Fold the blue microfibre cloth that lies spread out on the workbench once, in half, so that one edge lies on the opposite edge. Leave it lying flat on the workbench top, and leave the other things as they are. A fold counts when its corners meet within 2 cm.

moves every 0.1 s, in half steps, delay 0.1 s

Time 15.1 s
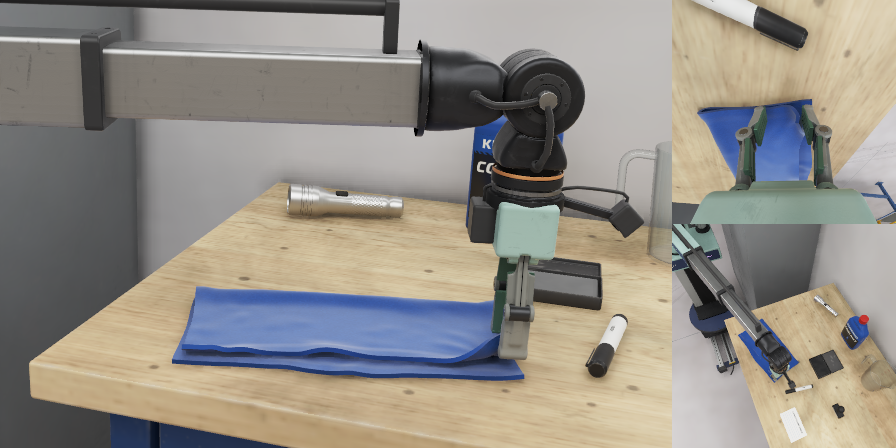C517 R544586450500600500496500400056e519529450

R496450501500500500532
R484426503
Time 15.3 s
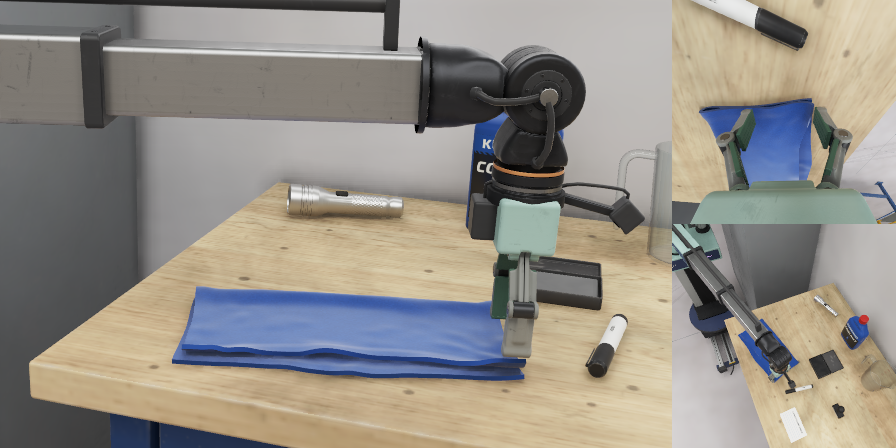C517 R544584450500600500496500400096e519526450

R466412507
R432412512500498500500
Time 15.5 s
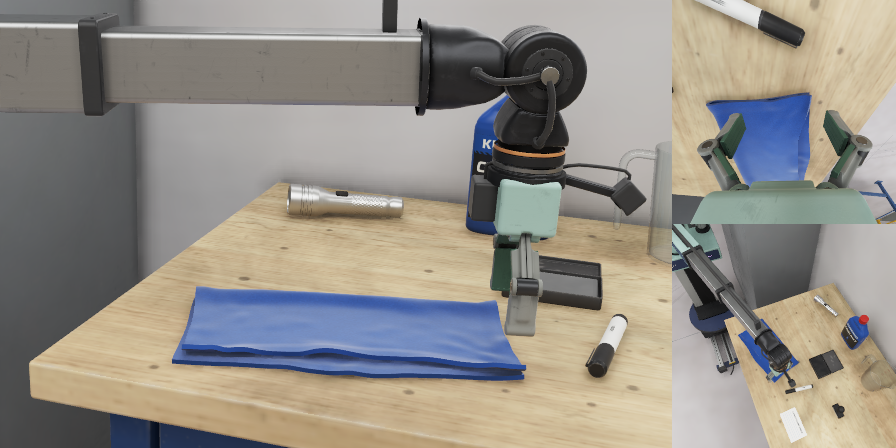C517 R543578450500600500496500400096e517520450

R401424516
R376446520
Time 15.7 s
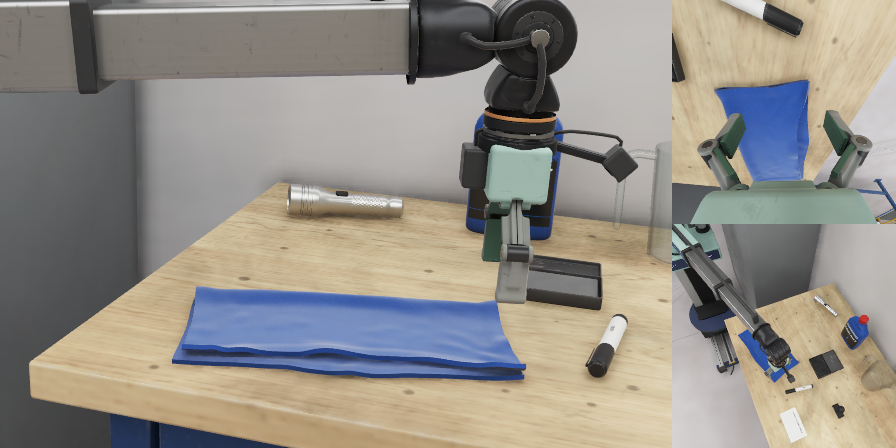C517 R537570451500600500496500400096e510514451

R363464521
R358474524500498500500
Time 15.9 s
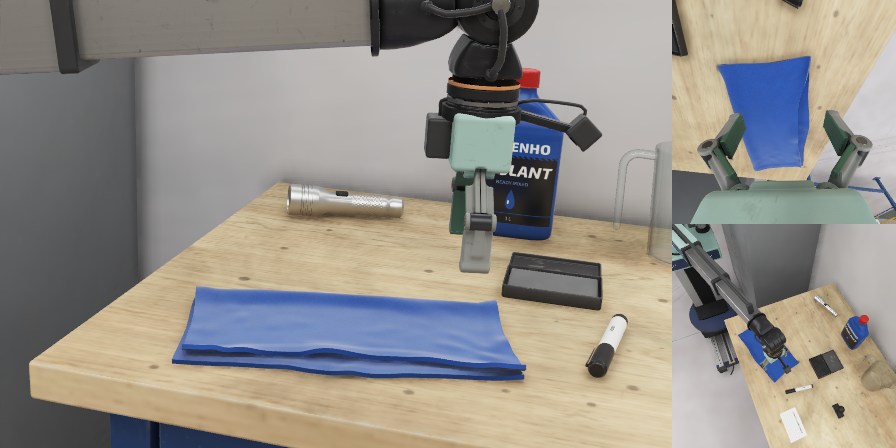C517 R527566452500600500496500400096e499511452

R356478523
R356478523
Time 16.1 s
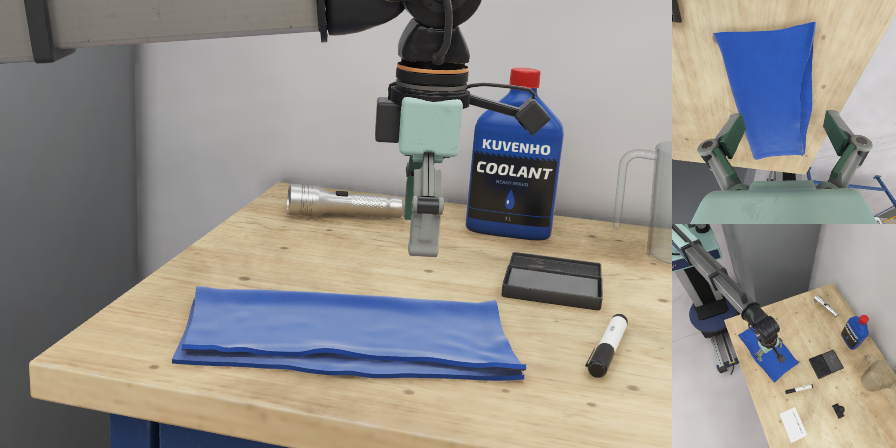C517 R515564454501600500497500400096e487510454

R357480521499498502500
R365482520
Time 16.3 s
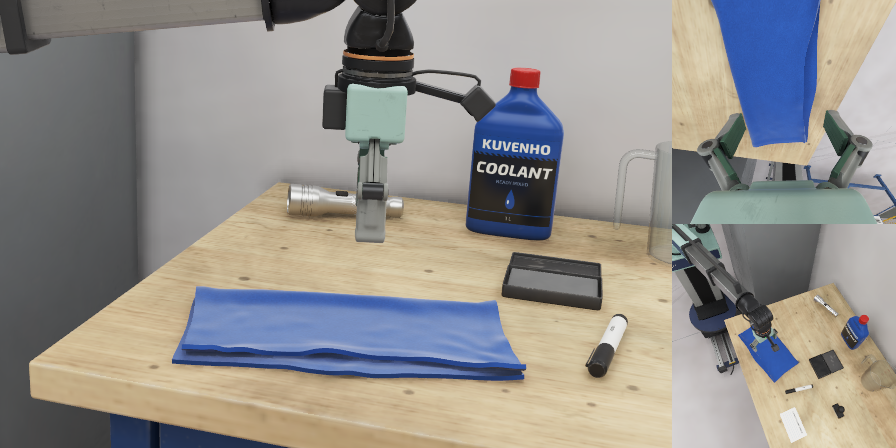C517 R506563456501600500497500400096e481509455

R376482520
R394486517
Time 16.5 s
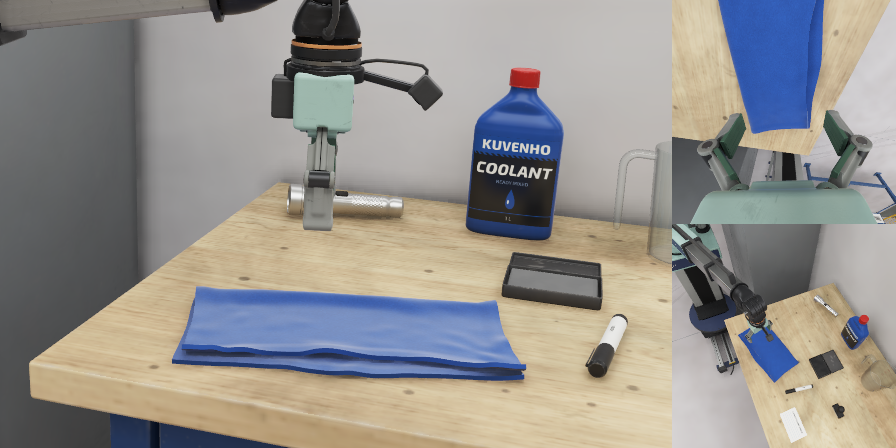C517 R492560458500600500498500400096e465507457

R414490514
R446494508
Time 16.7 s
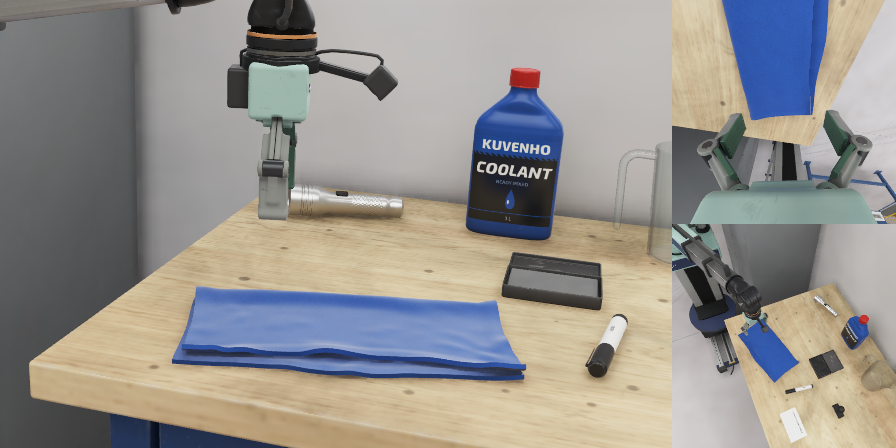C517 R485560459500600500498500400096e461507458

hold
R493498502
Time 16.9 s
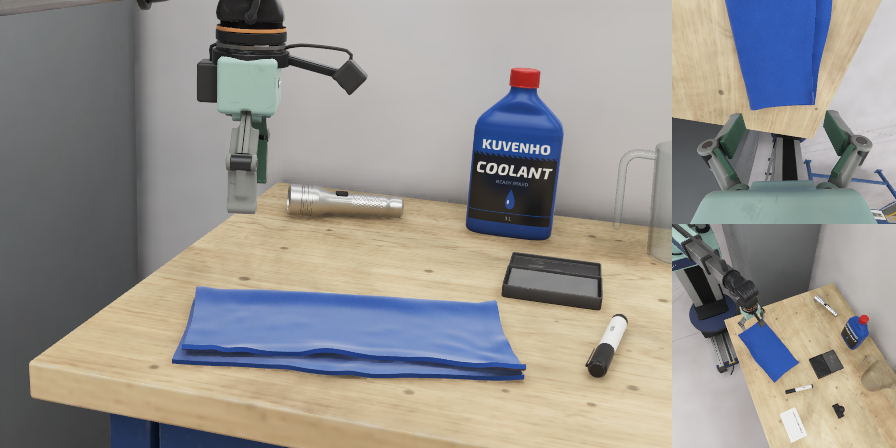C517 R480559460500600500498500400096e455506459

hold
hold
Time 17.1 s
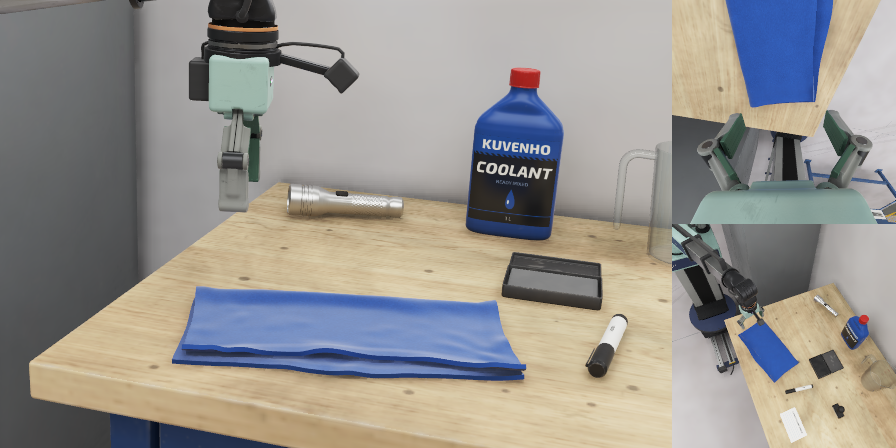C517 R479559460500600500498500400096e454506459

R472500501
R442500501
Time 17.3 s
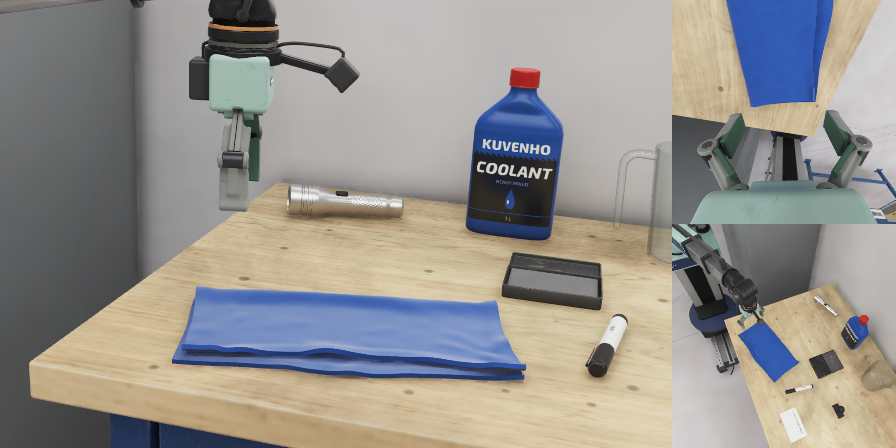C517 R479559460500600500498500400096e454506459

R406500502
R385500501
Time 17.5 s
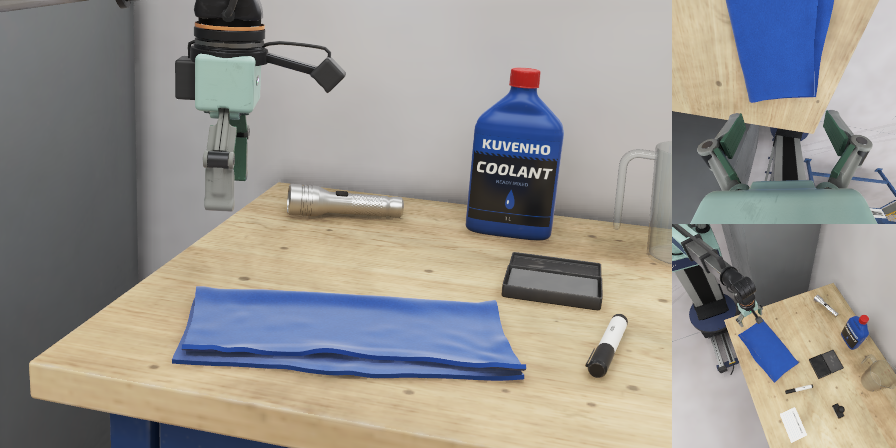C517 R474559460500600500498500400096e451506459

R387500502
R402500501
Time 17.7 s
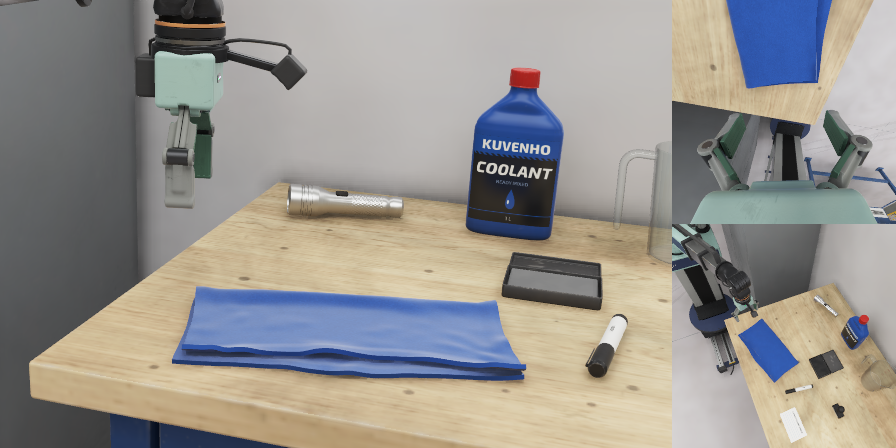C517 R462559460500600500498500400096e437507459

R436500501
hold
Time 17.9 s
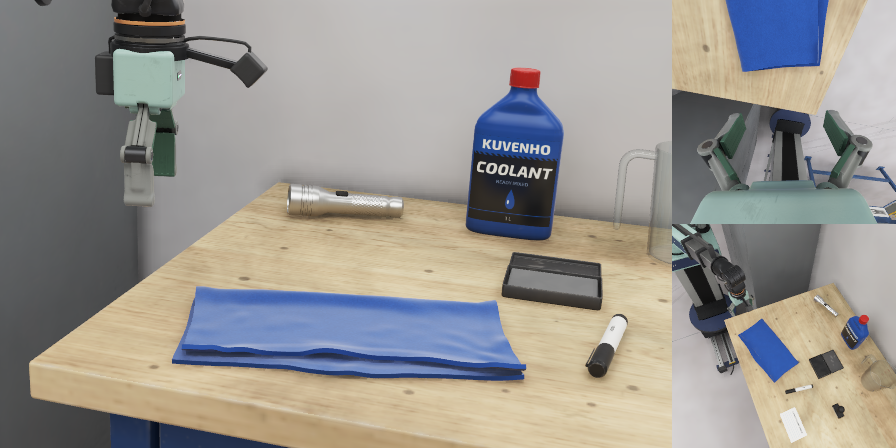C517 R455559460500600500498500400096e430507459

R489500500
hold
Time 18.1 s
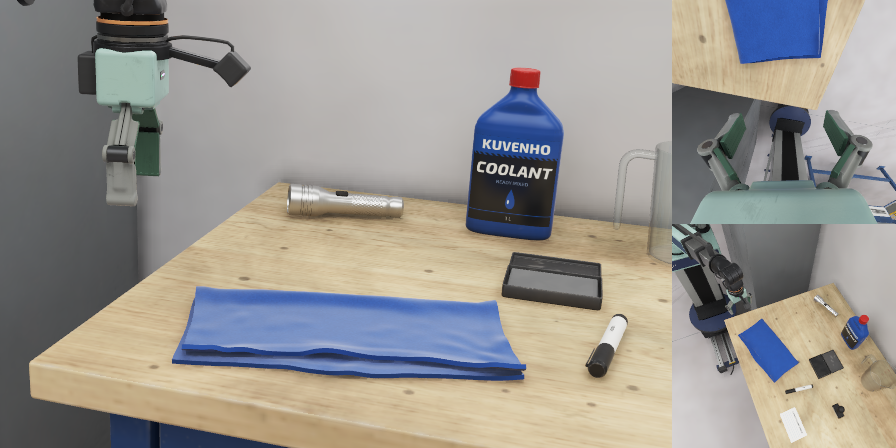C517 R454559460500600500498500400096e429507459

hold
hold
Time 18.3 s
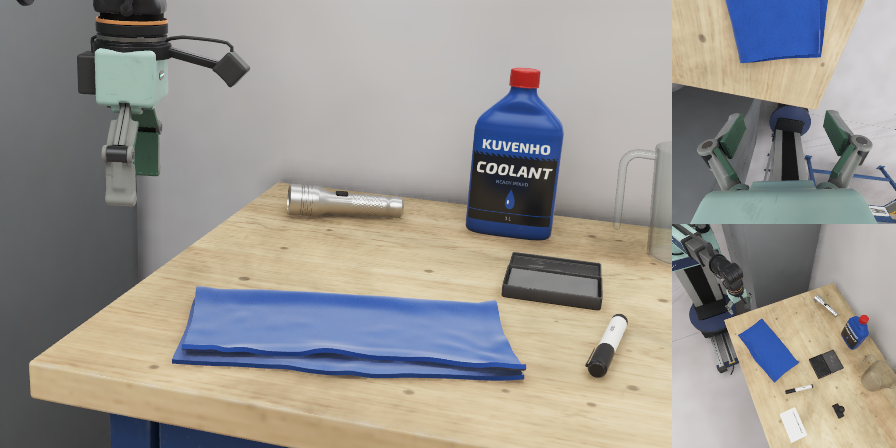C517 R454559460500600500498500400096e429507459

hold
hold
